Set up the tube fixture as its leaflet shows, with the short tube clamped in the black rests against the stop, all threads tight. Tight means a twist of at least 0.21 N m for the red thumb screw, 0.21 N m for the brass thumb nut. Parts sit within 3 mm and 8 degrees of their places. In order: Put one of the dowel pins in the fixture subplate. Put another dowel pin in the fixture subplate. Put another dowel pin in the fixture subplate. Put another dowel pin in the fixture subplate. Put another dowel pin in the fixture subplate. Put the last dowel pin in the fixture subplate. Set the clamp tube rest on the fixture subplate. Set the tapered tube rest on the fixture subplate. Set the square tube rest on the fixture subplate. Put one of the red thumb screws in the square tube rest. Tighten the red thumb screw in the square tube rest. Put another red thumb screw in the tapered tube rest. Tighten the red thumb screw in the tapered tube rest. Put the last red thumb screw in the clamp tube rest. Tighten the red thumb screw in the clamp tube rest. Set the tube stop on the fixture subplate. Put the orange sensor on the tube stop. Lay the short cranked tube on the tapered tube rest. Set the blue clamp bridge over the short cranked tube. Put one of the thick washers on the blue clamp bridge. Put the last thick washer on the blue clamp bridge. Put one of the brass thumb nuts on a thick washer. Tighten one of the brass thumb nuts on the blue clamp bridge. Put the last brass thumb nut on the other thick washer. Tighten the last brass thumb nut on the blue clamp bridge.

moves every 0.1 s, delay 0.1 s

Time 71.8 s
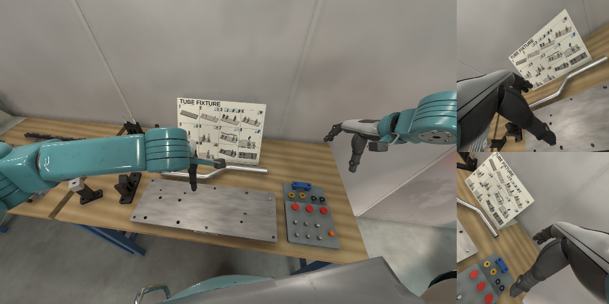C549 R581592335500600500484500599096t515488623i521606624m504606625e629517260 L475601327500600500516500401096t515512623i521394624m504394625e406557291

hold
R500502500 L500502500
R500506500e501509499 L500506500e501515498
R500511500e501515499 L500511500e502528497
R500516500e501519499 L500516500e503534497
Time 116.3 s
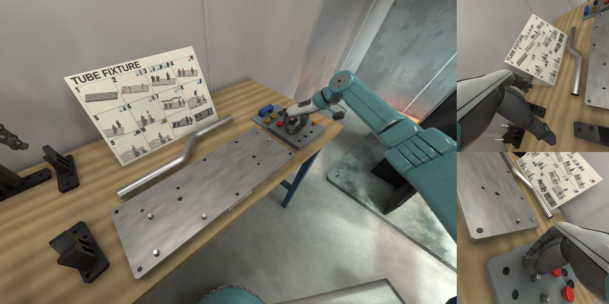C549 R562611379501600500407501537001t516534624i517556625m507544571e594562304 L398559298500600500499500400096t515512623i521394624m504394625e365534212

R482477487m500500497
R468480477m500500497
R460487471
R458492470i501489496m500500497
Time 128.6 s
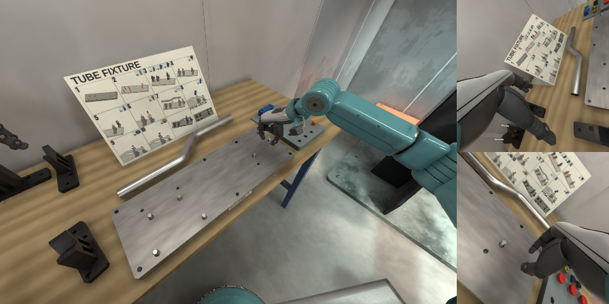C549 R537602361502600500431502573014t515526624i515567625m507543567e605564295 L398559298500600500499500400096t515512623i521394624m504394625e365534212

R544496533500508501500m500500502
R544499533500508500500m500500502
R544500534501508500500m500500502
R543501533501508500500m500500502
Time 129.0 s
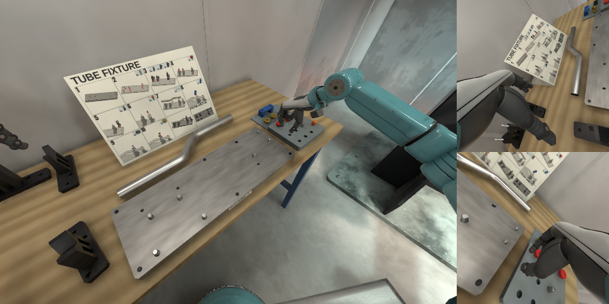C549 R556601375501600499440501580015t515526624i515568625m507543571e606562296 L398559298500600500499500400096t515512623i521394624m504394625e365534212

R542504532501508500500m500500502
R535507528501507500500
R526510521501505500500
R514507511501503500500
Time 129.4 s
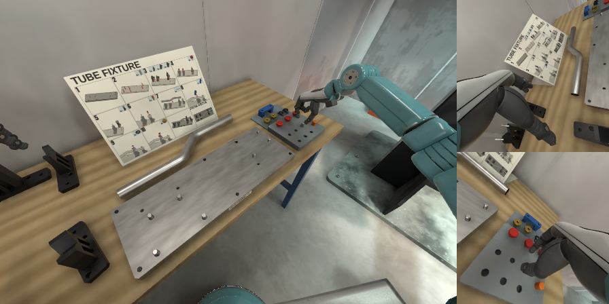C549 R574603389500600499450500586015t515526624i515568625m507543573e602560300 L398559298500600500499500400096t515512623i521394624m504394625e365534212

hold
hold
R500500500
R500501500
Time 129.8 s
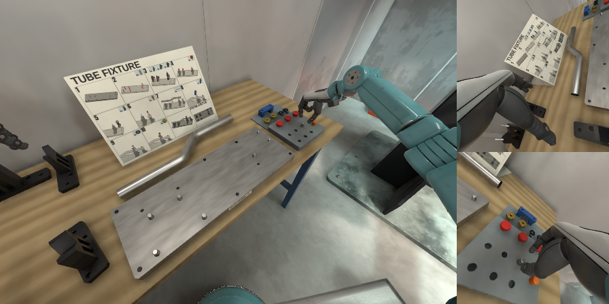C549 R578604391499600500452500588015t515526624i515568625m507543574e600560301 L398559298500600500499500400096t515512623i521394624m504394625e365534212

R500506501500500499500
R499512501t500503500i500498500
R499516501t500505500i500496500
R500515500t500505500
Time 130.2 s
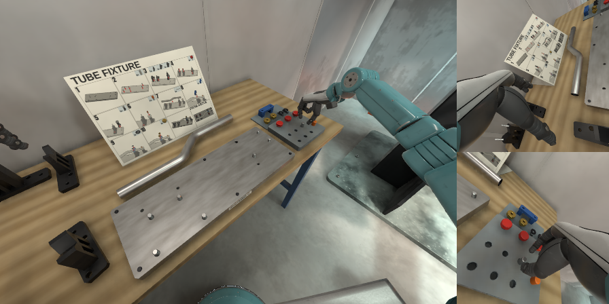C549 R578607392500600500452500588014t515526624i515568625m507543574e600561301 L398559298500600500499500400096t515512623i521394624m504394625e365534212

R500509500t500504500i500496500
Rt500504500i500496500
Rt500504500i500496500
Rt500504500i500496500
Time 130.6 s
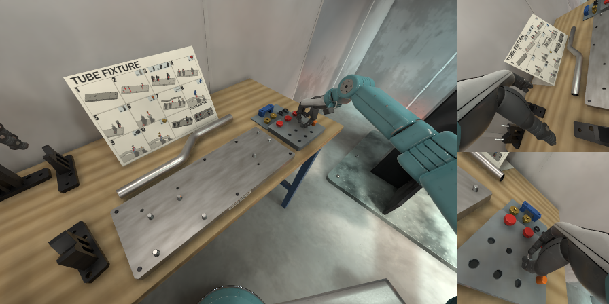C549 R578611392500600500452500588006t515532624i516563625m507543574e599563301 L398559298500600500499500400096t515512623i521394624m504394625e365534212

Rt500504500i500496500
Rt500505500i501496500
Rt500502499i500498499
Rt501506498i501495498m500500499
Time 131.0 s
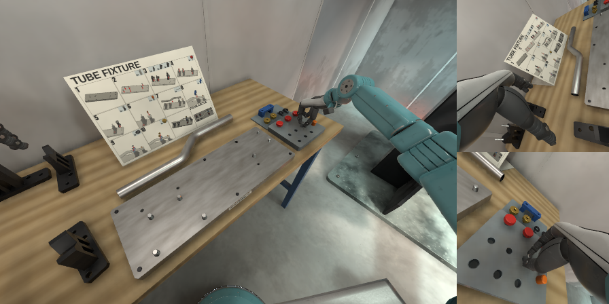C549 R578611392500600500452500588001t515536625i516559626m507543574e599563301 L398559298500600500499500400096t515512623i521394624m504394625e365534212

R500498500t501509496i501491496m500500497
R498488499t501510497i502490497
R494476498m500500497e507488500
R479472493m500500497
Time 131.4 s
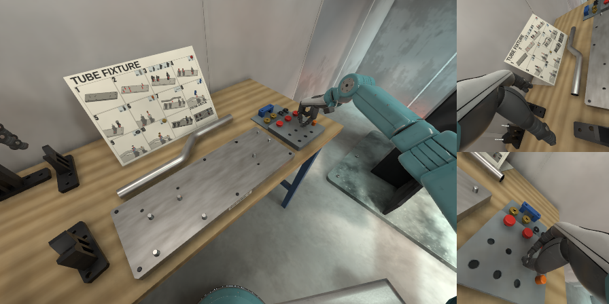C549 R577608391500600500452500588000t515536624i516558625m507544571e600560301 L398559298500600500499500400096t515512623i521394624m504394625e365534212

R464475488m500500497
R454482484m500500497
R451488483
R449493482m500500497
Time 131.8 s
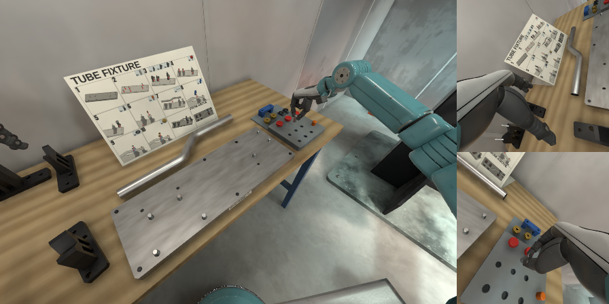C549 R564599387501600501452500588000t515536624i516558625m507544568e602559300 L398559298500600500499500400096t515512623i521394624m504394625e365534212

R449495482
R449497483i501491497m500500497
R449499483
R449501483
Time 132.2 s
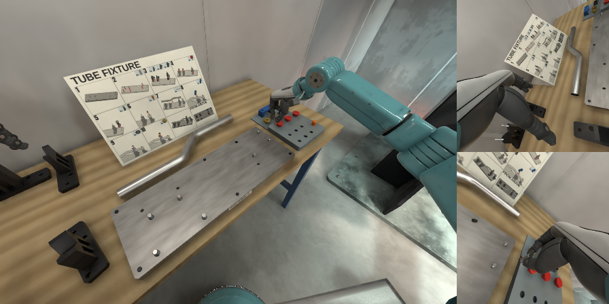C549 R542596380500600500452500588000t515536624i516558625m507544565e597561303 L398559298500600500499500400096t515512623i521394624m504394625e365534212

R449504482m500501499e477504510
R450508482
R453512484
R464519488499500501500
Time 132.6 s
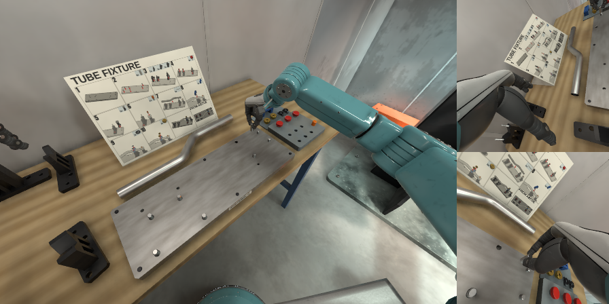C549 R520598373500600500452500588000t515536624i516558625m507545563e587564307 L398559298500600500499500400096t515512623i521394624m504394625e365534212

R477521492
R490514496
R497505499
hold
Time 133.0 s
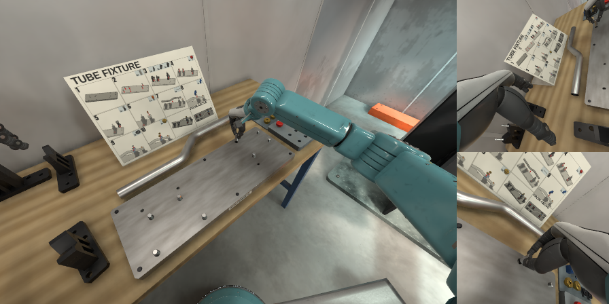C549 R509605369500600499452500588000t515536624i516558625m507545563e580568307 L398559298500600500499500400096t515512623i521394624m504394625e365534212

R500500500
R500500500501500500500
R501502499503500500500
R501504498505499501500
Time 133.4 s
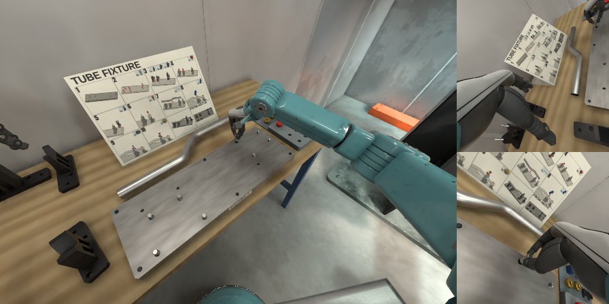C549 R508606369500600501452499588000t515536624i516558625m507545563e580568307 L398559298500600500499500400096t515512623i521394624m504394625e365534212

R500507499
R500510500
R500512500
R500511500
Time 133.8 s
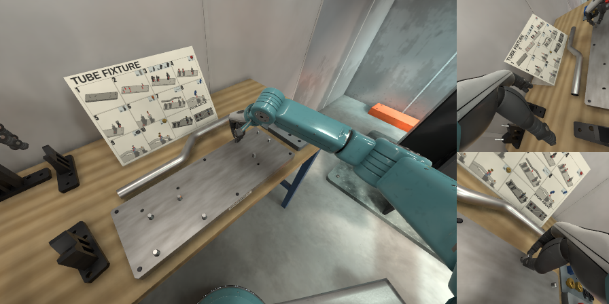C549 R509609369499600505451495587000t515536624i516558625m507545563e582570306 L398559298500600500499500400096t515512623i521394624m504394625e365534212

R500507500
hold
hold
hold
Li501500500
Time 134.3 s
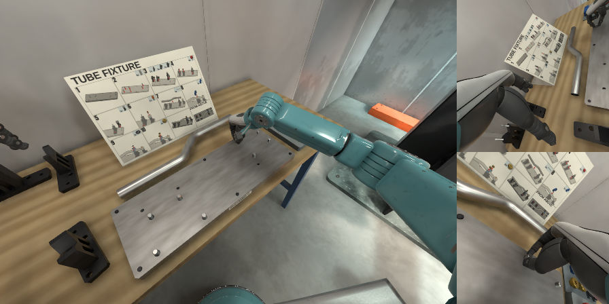C549 R509611369499600504451495587000t515536624i516558625m507545563e582572305 L398559298500600500499500400096t515512623i522395624m504394625e365534212

Li502500500m501500500
Li502500500m502500500
Rt502510497
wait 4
R500501500500501500500t501505499i500496499
Rt499500500i500499500
